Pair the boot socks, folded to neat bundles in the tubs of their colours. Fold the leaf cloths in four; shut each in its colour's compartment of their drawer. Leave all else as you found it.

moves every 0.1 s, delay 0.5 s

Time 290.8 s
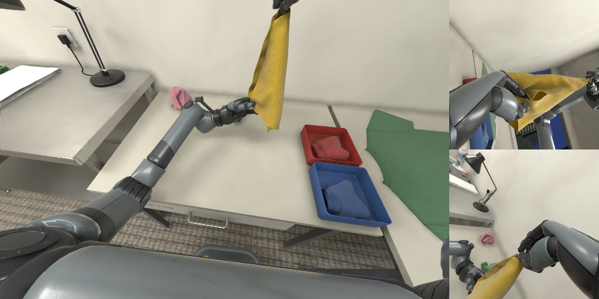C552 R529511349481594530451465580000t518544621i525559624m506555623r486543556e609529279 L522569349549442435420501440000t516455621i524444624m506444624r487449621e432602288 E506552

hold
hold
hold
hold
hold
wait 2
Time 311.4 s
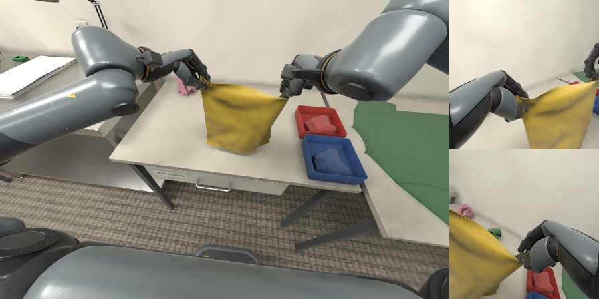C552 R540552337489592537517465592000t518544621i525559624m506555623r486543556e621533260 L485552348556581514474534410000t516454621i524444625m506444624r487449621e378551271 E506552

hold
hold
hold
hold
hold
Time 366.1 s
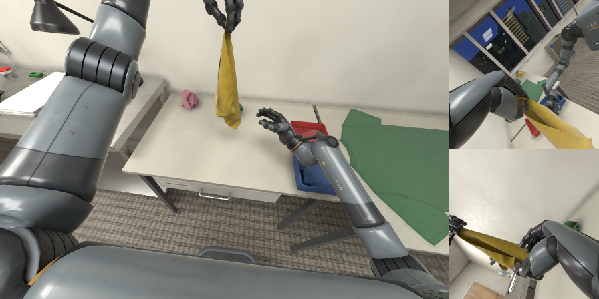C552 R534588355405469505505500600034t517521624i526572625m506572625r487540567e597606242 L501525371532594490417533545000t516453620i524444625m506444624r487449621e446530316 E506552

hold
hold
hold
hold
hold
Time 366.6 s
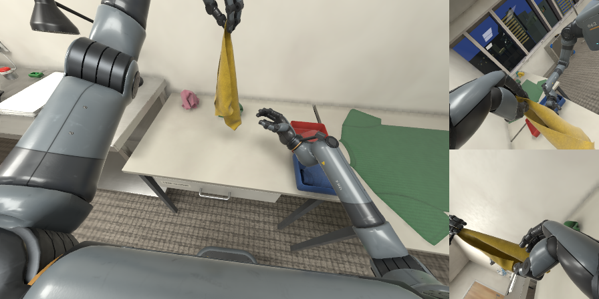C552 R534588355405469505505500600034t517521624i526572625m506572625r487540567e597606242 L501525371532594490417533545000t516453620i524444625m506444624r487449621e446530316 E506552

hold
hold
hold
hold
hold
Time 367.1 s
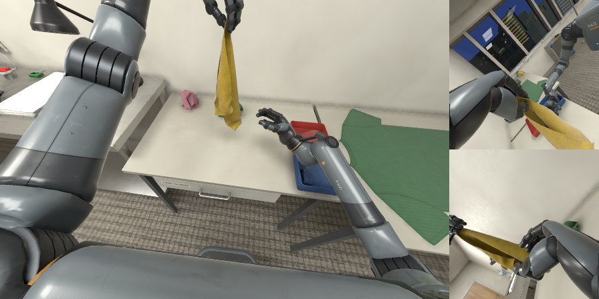C552 R534588355405469505505500600034t517521624i526572625m506572625r487540567e597606242 L501525371532594490417533545000t516453620i524444625m506444624r487449621e446530316 E506552

hold
hold
hold
hold
R497501498498498502500i500499500
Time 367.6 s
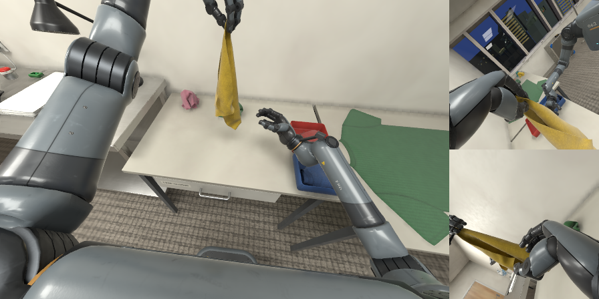C552 R534588355405469505505500600034t517521624i526572625m506572625r487540567e597606242 L501525371532594490417533545000t516453620i524444625m506444624r487449621e446530316 E506552

R494503496496495504500t500501500
R492505495494493507500m500499500
R490506495492491509500m500499500
R488507495491490510500m500499500
R488506495492490510500t500502500
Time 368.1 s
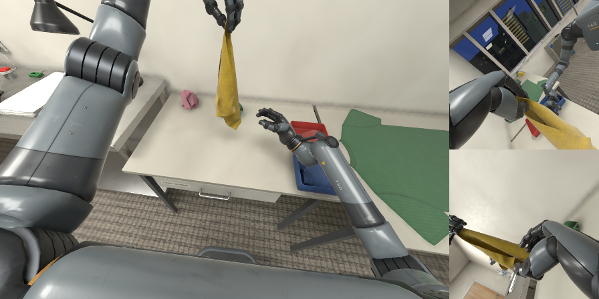C552 R534588355405469504505500600034t517521624i526572625m506572625r487540567e597606242 L501525371532594490417533545000t516453620i524444625m506444624r487449621e446530316 E506552

R489506495492491510500t500501500i500499500m500499500
R489505496492490510500t500502500
R488505498492490510500t500501500
R488505499492490509500i500499500m500499500e486506506
R488504499491491509500e485506505
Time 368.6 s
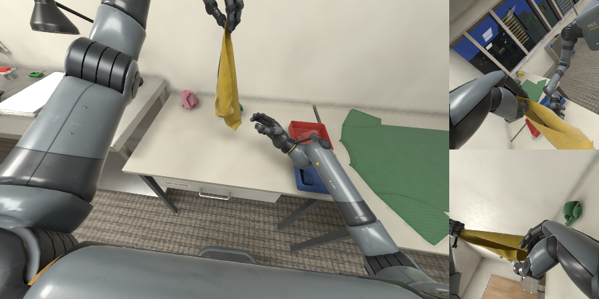C552 R529591352411455496489513599032t517522624i526571625m506571625r487540567e595607243 L501525371532594490417533545000t516453620i524444625m506444624r487449621e446530316 E506552

R488503500491491509500e485506505
R488503501489491507500e488505505
R488502501488492505500
R488501501487492504500
R488502502486492503500
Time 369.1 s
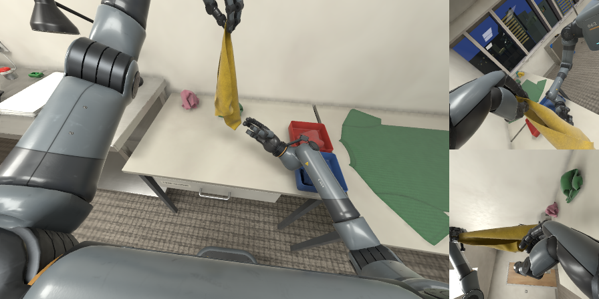C552 R523593350423438488468523592029t517524624i526570625m506570624r487540567e589610246 L501525371532594490417533545000t516453620i524444625m506444624r487449621e446530316 E506552

R487502502486492503500
R487501502487492504500
R487501502487492504500e500498507
R488501503487492503500e497500505
R489500503488493503500e497499506
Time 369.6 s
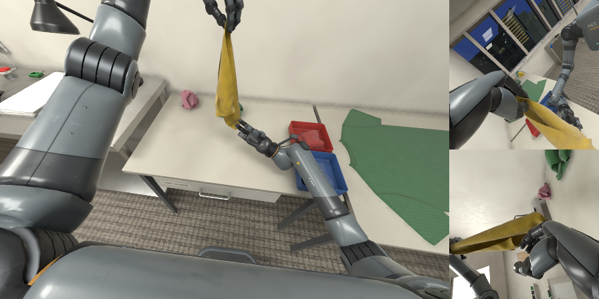C552 R517594351432427492450537578029t517524624i526570625m506570624r487540567e585611249 L501525371532594490417533545000t516453620i524444625m506444624r487449621e446530316 E506552

R490499505491495502500
R492498510495497501500
R495496514
R497496514
R498496512
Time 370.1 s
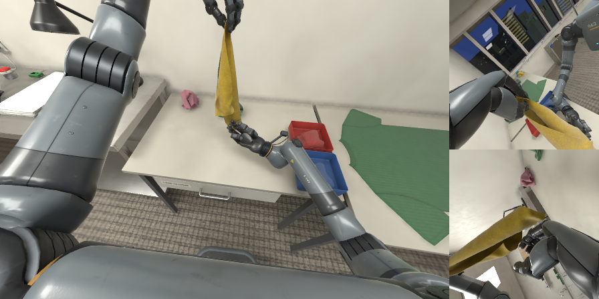C552 R510594353438422501437551559029t517524624i526570625m506570624r487540567e585610252 L501525371532594490417533545000t516453620i524444625m506444624r487449621e447530316 E506552

R499497506
hold
hold
hold
hold
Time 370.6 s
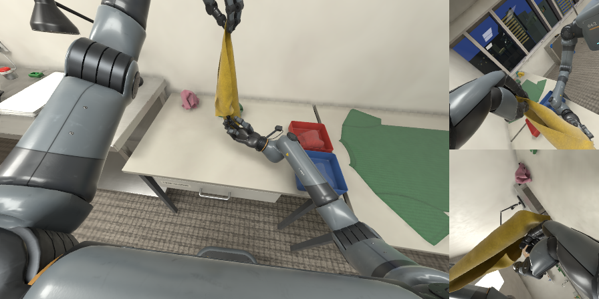C552 R507593359439421504434553553029t517524624i526570625m506570624r487540567e583608258 L501525371532594490417533545000t516453620i524444625m506444624r487449621e447530316 E506552

hold
R500500500
hold
hold
hold
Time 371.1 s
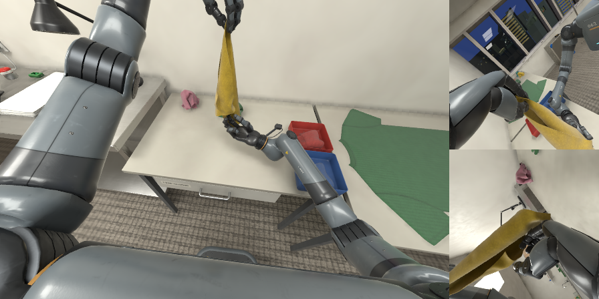C552 R507592360439421504434553553029t517524624i526570625m506570624r487540567e583608260 L501525371532594490417533545000t516453620i524444625m506444624r487449621e446530316 E506552

hold
hold
hold
hold
hold
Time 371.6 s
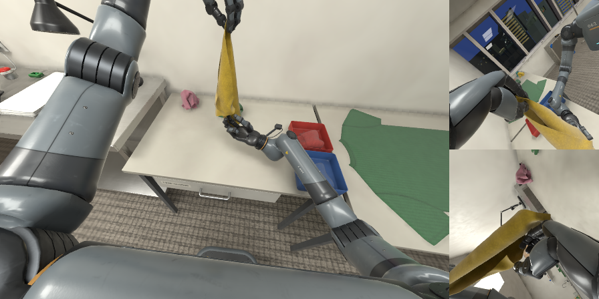C552 R507593360439421504434553553029t517524624i526570625m506570624r487540567e583608260 L501525371532594490417533545000t516453620i524444625m506444624r487449621e446530316 E506552

hold
R499498499
R498495498
R498493498
R498492498499500501500
R499491499
R500491499
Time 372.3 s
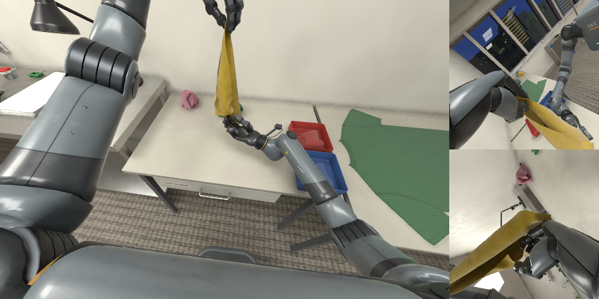C552 R507593360439421504434553553029t517524624i526570625m506570624r487540567e583608260 L501525371532594490417533545000t516453620i524444625m506444624r487449621e446530316 E506552

R500490500
R499491500
R500493500
R500495500
hold
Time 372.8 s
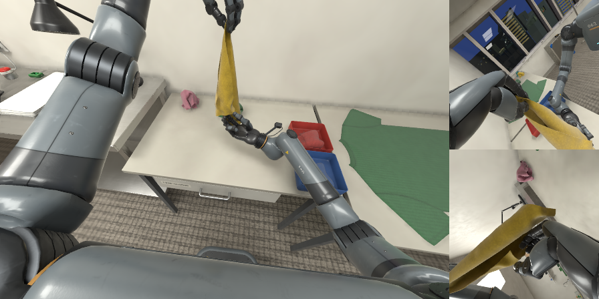C552 R506589359440420505434553553029t517524624i526570625m506570624r487540567e584607259 L501525371532594490417533545000t516453620i524444625m506444624r487449621e446530316 E506552

hold
hold
hold
hold
hold
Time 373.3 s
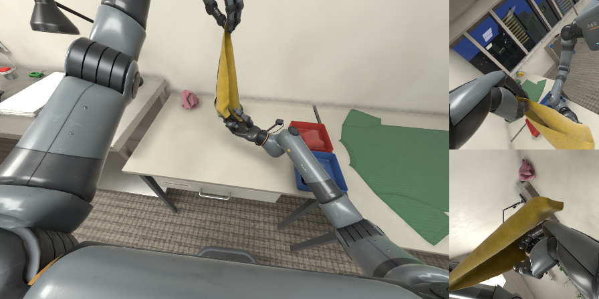C552 R506585359440420504434553553029t517524624i526570625m506570624r487540567e585606260 L501525371532594490417533545000t516453620i524444625m506444624r487449621e446530316 E506552

hold
hold
hold
hold
hold
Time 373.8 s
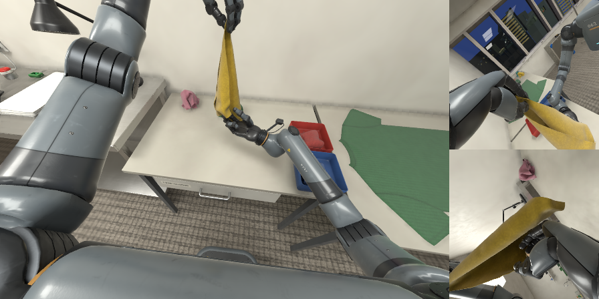C552 R506585359440420504434553553029t517524624i526570625m506570624r487540567e585606260 L501525371532594490417533545000t516453620i524444625m506444624r487449621e446530316 E506552

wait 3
R500500499
R500500497
R500499496500501499500t500501499
R500499494t500505499i500498500m500498500r500500499
R499498492t499503500r500500501
R498498492t500505499i500498499m500498499r500500499
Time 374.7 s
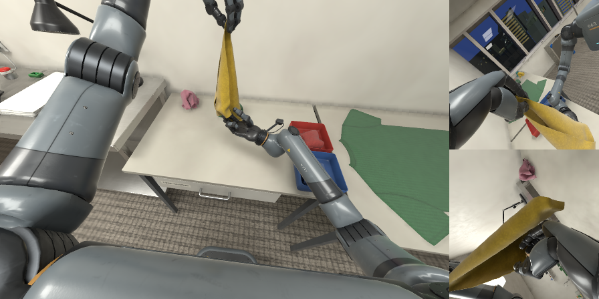C552 R506585359440420504434553553029t517524624i526570625m506570624r487540567e585606260 L501525371532594490417533545000t516453620i524444625m506444624r487449621e446530316 E506552

R498497493t501513497i499493499m500494498r500500498
R498497495t500501500i500499500m500499500r500501500
R498496496t500506498i500497499m500497499r500500499
R498497496t499495502i500500501m500500502r500500501
R498498497t500502500i500498500m500499500
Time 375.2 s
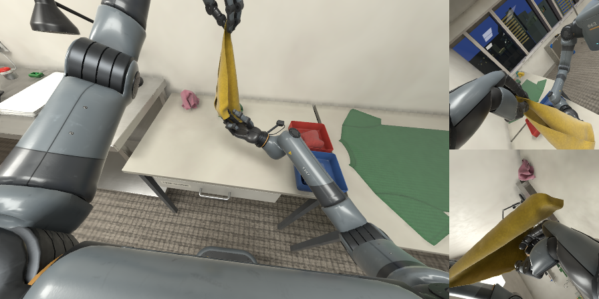C552 R506584357439421505434554553024t517527623i525568625m506568624r487540567e587607258 L501525371532594490417533545000t516453620i524444625m506444624r487449621e446530316 E506552

Rt501511497i500494499m500495498r500500498
Rt500497501i500501500m500500501r500500501
Rm500501502
Rm500503501
Rm500501500
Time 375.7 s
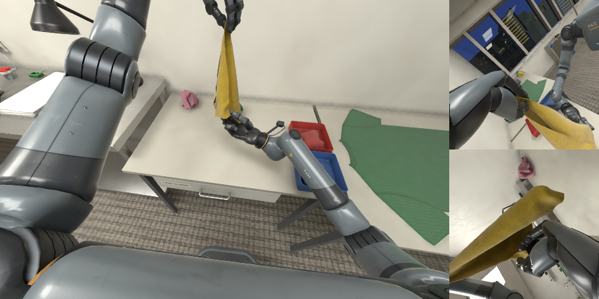C552 R505583354439421505434554553015t517533623i525564624m506564624r487540566e588607256 L501525371532594490417533545000t516453620i524444625m506444624r487449621e446530316 E506552

hold
hold
hold
hold
hold
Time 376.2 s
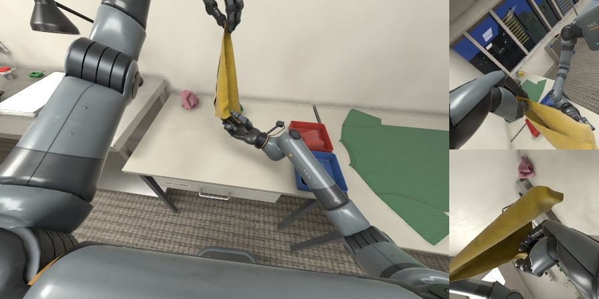C552 R504583354439421505434554553018t517530624i525564624m506564625r487540567e588607256 L501525371532594490417533545000t516453620i524444625m506444624r487449621e446530316 E506552

hold
hold
hold
hold
hold
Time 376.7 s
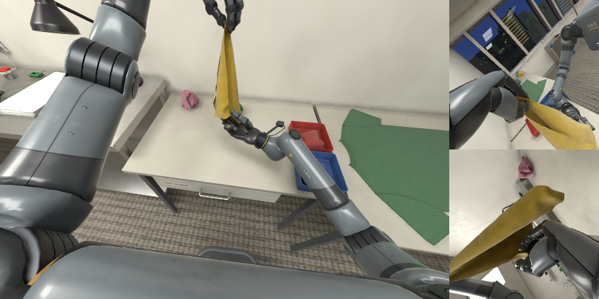C552 R504583354439421505434554553018t517530624i525565624m506565625r487540567e588607256 L501525371532594490417533545000t516453620i524444625m506444624r487449621e446530316 E506552

hold
hold
hold
hold
hold
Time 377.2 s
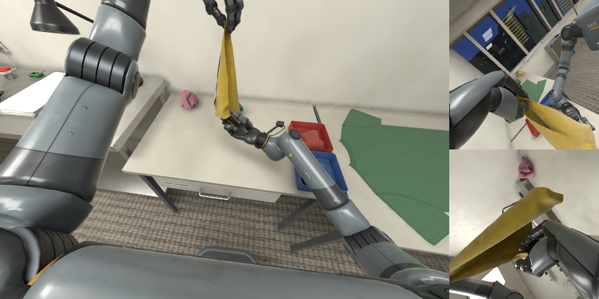C552 R504583354439421505434554553018t517530624i525565624m506565625r487540567e588607256 L501525371532594490417533545000t516453620i524444625m506444624r487449621e446530316 E506552

hold
hold
R498500498t500502500i500498500m500498500
R497500496t501507499m500497499r500500499
Rt500503500i500499500m500498500r500499500
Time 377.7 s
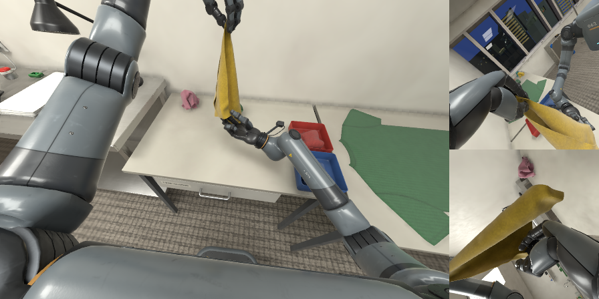C552 R504583354439421505434554553018t517530624i525565624m506565625r487540567e588607256 L501525371532594490417533545000t516453620i524444625m506444624r487449621e446530316 E506552

R499500498t500504499i500499500m500498499r500499500
Rt501514495i499493498m500493497r500500498
Rt499500500i500499500m500498500r500501500
Rt500501500i500499500
Rt501506498i500497499m500498499r500500499
Rt502517493i499492497m500492496r500500497
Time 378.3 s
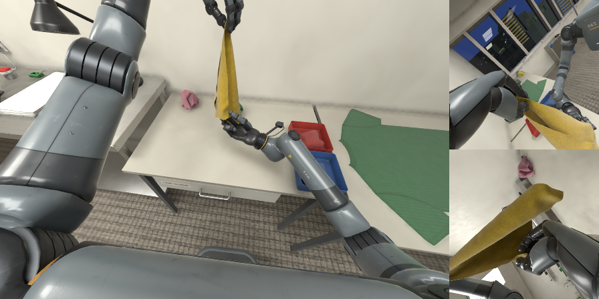C552 R504583353439421505434554553012t517534623i525563624m506562624r487540567e588607255 L501525371532594490417533545000t516453620i524444625m506444624r487449621e447530316 E506552

Rt502518493i499491497m500491496
Rt503521489i499488496m500490495r500500497
Rt503523488i499487495m500489495r500500497
Rt504524487i499486494m500488494
Rm500488494r500500497
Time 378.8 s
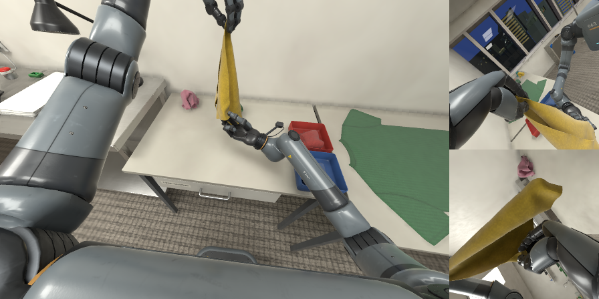C552 R504583353439421505434554553000t518542621i525558623m506558623r487540565e588607255 L501525371532594490417533545000t516453620i524444625m506444624r487449621e446530316 E506552

Rt504525486i499485494m500488494
Rr500501497
Rm500488494
Ri499484494
Rr500501499
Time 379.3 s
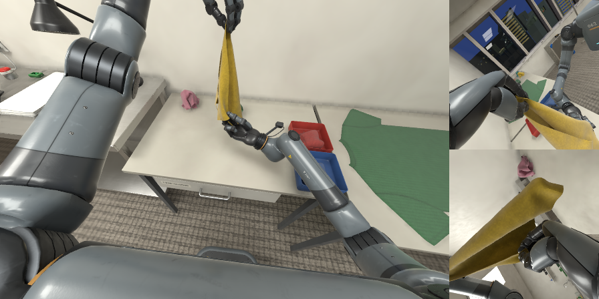C552 R504583353439421505434554553000t518546620i524557623m506555622r487540561e588607255 L501525371532594490417533545000t516453620i524444625m506444624r487449621e446530316 E506552

Rt504526486m500488494
Ri499484493r500501499
Rm500487493
R501500500501500499500t504527485i499483493
R504500500504501498500 L498503499499496500500e487510501
R507500501507502497500 L495507499498492500500e476521501
R510501501511504495500 L491511498498488500500e468530499
R513501501514505494500 L490513497497484499500
R515502501514505494500 L490516496496482500500
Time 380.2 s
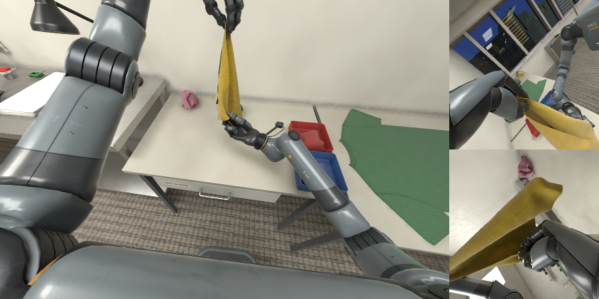C552 R504583353439421505435554553000t518546621i524557624m506554623r486543556e588607255 L501525371532594490417533545000t516453620i524444625m506444624r487449621e446530316 E506552

R515500501514505494500 L491515496496483500500
R515500501515505493500 L492515496496483500500
R514499500515506493500e503500499 L492515495496483500500
R513499500515506494500 L493515495496483500500
R513499499515505494500 L494515495496483500500e481524488
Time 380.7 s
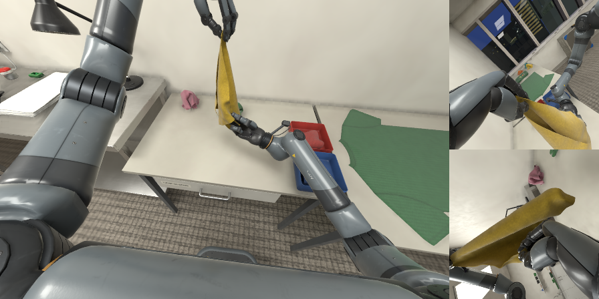C552 R509584353433426495443548566000t518546621i524557624m506553622r486543556e588608254 L498530370534594493409534525000t516453620i524444625m506444624r487449621e434542316 E506552

R514498498514505492500 L496515495496483499500
R514498498513505491500 L497515495496484499500
R514497497511506490500 L497515494496486498500
R513497496510507488500 L497516494496488498500
R513496496510507486500 L497516494496489498500
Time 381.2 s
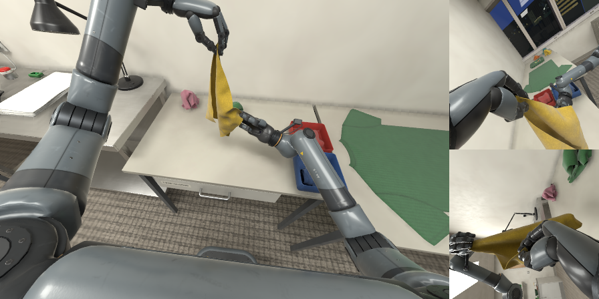C552 R516584353423438483455534583000t518547621i524557624m506552622r486543556e588608253 L494538368535594498406534492000t516453620i524444625m506444624r487449621e420556311 E506552

R512496495510506486500 L497516494496488497500
R512496494509506487500 L498516494496488497500
R512496494509506487500 L498516494496489497500
R511496494510507486500 L498516494496489497500
R511496494510507486500 L498516494496488497500
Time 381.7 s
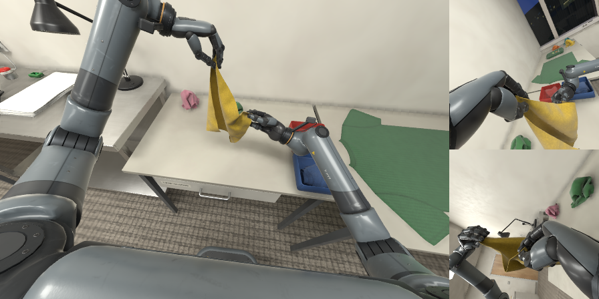C552 R523583351411459481470522593000t519547620i524557624m506551621r486543556e593606250 L492547366537593500413535465000t516453620i524444625m506444624r487449621e411567304 E506552

R511495494510507487500e519485489 L498516494496488498500
R511495494509506487500e519483489 L498515494496488498500
R511496494509506486500 L498514494497488497500
R511495494510507486500 L498514493497489497500
R510495493509507486500 L498514493496490498500
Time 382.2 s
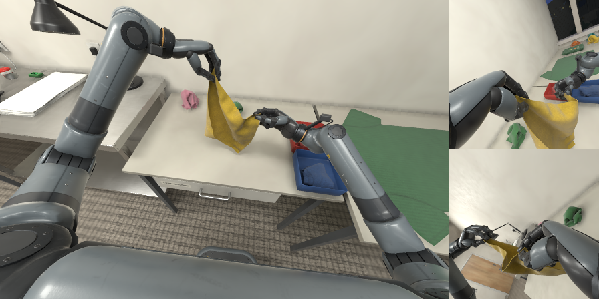C552 R529582349402487488487510599000t519547620i524557624m506551621r486543556e602601245 L491555362542591502425536444000t516453620i524444625m506444624r487449621e405575296 E506552

R509495493507506485500 L499513493497490498500
R509495494505506485500 L499512494498491497500
R509495494504506484500 L500512493498493497500
R508496494504505484500 L500512493498493498500
R508496494504505484500 L499511493499493498500
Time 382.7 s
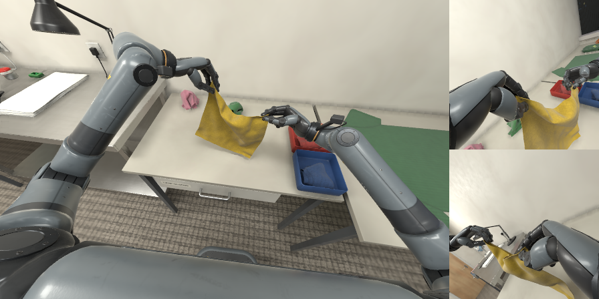C552 R535581346401514501500494600000t519547620i524557624m506551621r486543556e612592238 L490564359546589506441535427000t516453620i524444625m506443624r487449621e400582288 E506552

R508496494504506484500 L499510492499493497500
R508496494505506484500 L500510492499493497500
R507495494505506484500 L500510492499493497500
R507496495504506484500i499482492 L500510492498493497500
R507497495503506485500 L500508493498494498500
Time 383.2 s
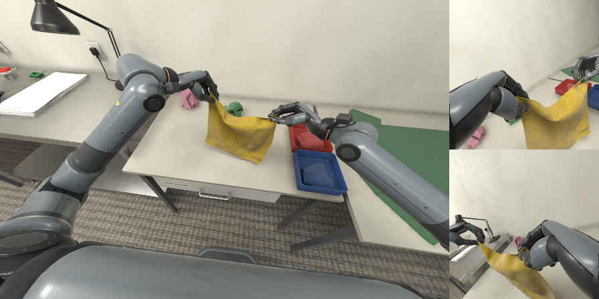C552 R540579343410542513507484598000t519548620i524558624m506551621r486543556e621577233 L489570356549587509455534418000t516453620i524444625m506443624r487449621e399587281 E506552

R505497495503505487500 L500507494499495498500
R504497496503503490500 L500506495500496499500
R503498498502502493500 L500504496500497499500
R501499499501501496500 L500502498499498499500
hold
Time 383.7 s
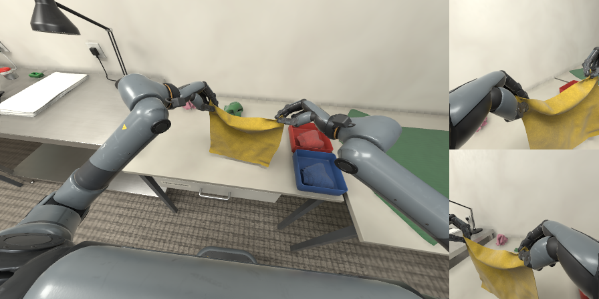C552 R545578340428565526512474596000t519548620i524558624m506551621r486543556e622576229 L489575352552584514468534412000t516453620i524444625m506443624r487449621e399594274 E506552

hold
hold
hold
hold
hold
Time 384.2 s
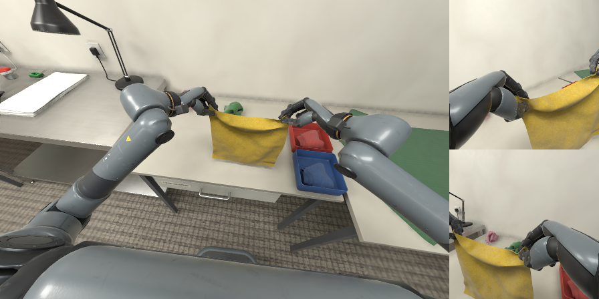C552 R547577339440573532512468594000t519548620i524558624m506551621r486543556e622576228 L489577350553583516474534410000t516453620i524444625m506443624r487449621e400597270 E506552

hold
hold
hold
hold
hold
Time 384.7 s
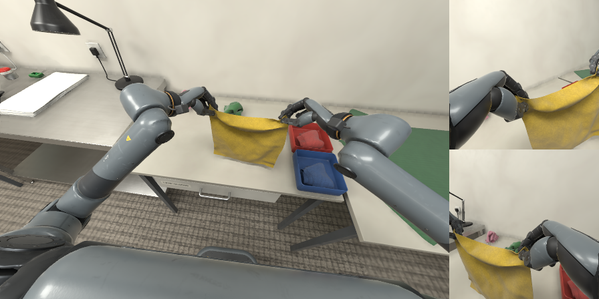C552 R547577339440573532512468594000t519548620i524558624m506551621r486543556e622576228 L489577350553583516474534410000t516453620i524444625m506443624r487449621e400597270 E506552

hold
hold
hold
hold
hold
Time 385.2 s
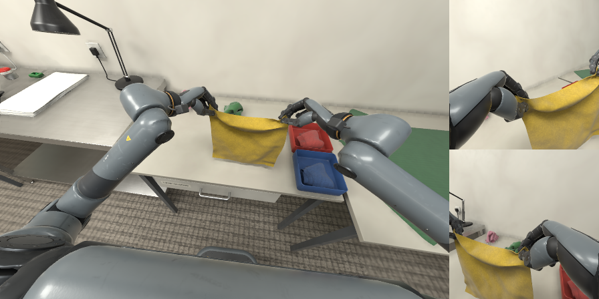C552 R547577339439573532512468594000t519548620i524558624m506551621r486543556e622576228 L489577350553583516474534410000t516453620i524444625m506443624r487449621e400597270 E506552

hold
hold
hold
hold
hold
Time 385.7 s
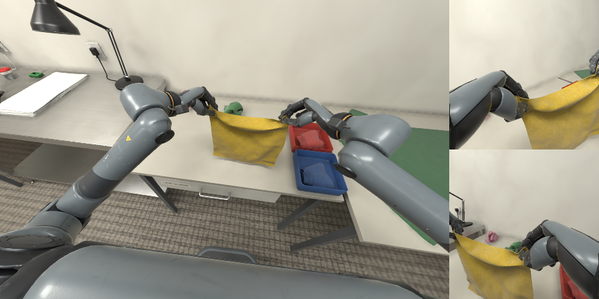C552 R547577339439573532512468594000t519548620i524558624m506551621r486543556e622576228 L489577350553583516474534410000t516453620i524444625m506443624r487449621e400597270 E506552

hold
hold
hold
hold
hold
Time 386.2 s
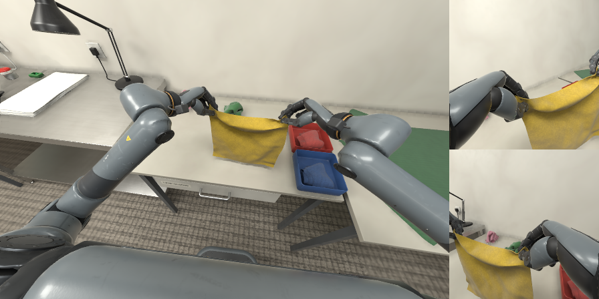C552 R547577339439573532512468594000t519548620i524558624m506551621r486543556e622576228 L489577350553583516474534410000t516453620i524444625m506443624r487449621e400597270 E506552

hold
R501505495501501499500e503492493 L499504496
R501510491e513463487 L498509492
R500514489502500500500e510466487 L497514491500499501500
R500516492502500500500e501494489 L498517495
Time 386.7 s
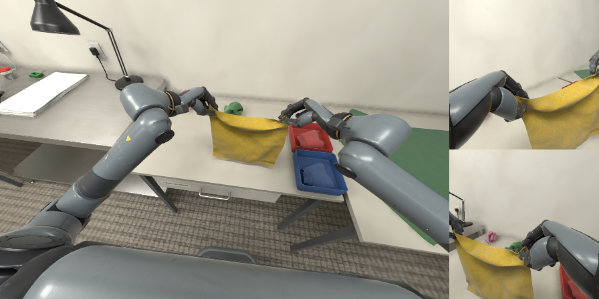C552 R547577339439573532512468594000t519548620i524558624m506551621r486543556e622576228 L489577350553583516474534410000t516453620i524444625m506443624r487449621e400597270 E506552

R501518502 L500517504
R502517513500500499500 L502517512500500501500
R504516521 L504516520
R505515524500500499500 L505515524500499501500
R505515524500501498500 L505514525501499501500
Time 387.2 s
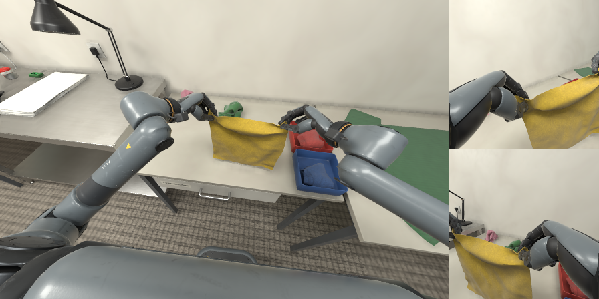C552 R547582336440573534513466593000t519548620i524558624m506551621r486543556e625566225 L488582347553584516474534409000t516453620i524444625m506443624r487449621e399598267 E506552

R505514524 L505514525501499502500
R504515523501501499500 L504514523
R504516521501501499500 L503516521502500501500
R503516519502501498500 L503516519503499500500
R503515518 L503516518503499500500
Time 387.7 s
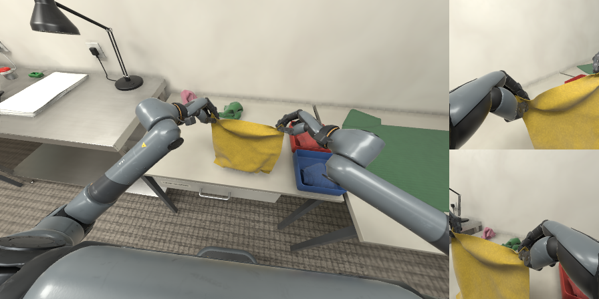C552 R549590344442573535512466593000t519548620i524558624m506551621r486543556e624572229 L490590356551584517474534409000t516453620i524444625m506443624r487449621e401600267 E506552

R504516517502500498500 L503516517503499500500
R504517518503501498500 L503517518
R503517518503501498500 L504518518502500500500
R503517518502501498500 L503517518503500500500
R503517518502501499500 L503517517503499500500
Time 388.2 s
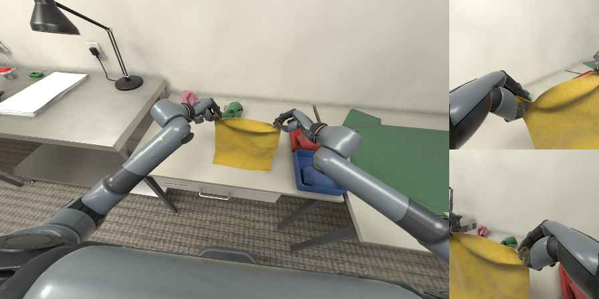C552 R551599356444574537512464592000t519548620i524558624m506551621r486543556e620579237 L492599368550585520474536410000t516453620i524444625m506443624r487449621e406601272 E506552

R503518517502501499500 L503518516503499500500
R503518516502501498500 L503519516502499501500
R503518516 L502518516502499502500
R502517514501501498500 L502516515
R502515512500501498500 L502515513501499501500
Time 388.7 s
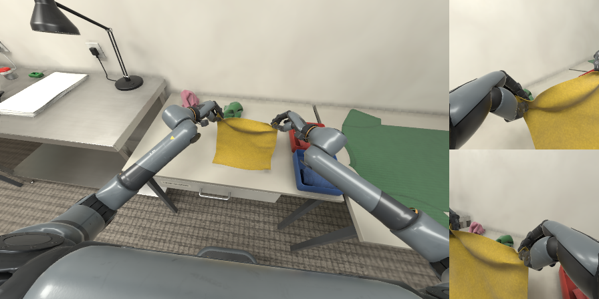C552 R553608366447575540512460591000t519548620i524558624m506551621r486543556e615586243 L494608378549584524475540412000t516453620i524444625m506443624r487449621e411602275 E506552

R502512509 L502512509
R502508507500501499500 L502509506500499501500
R501504504 L501505504500499501500
hold
hold
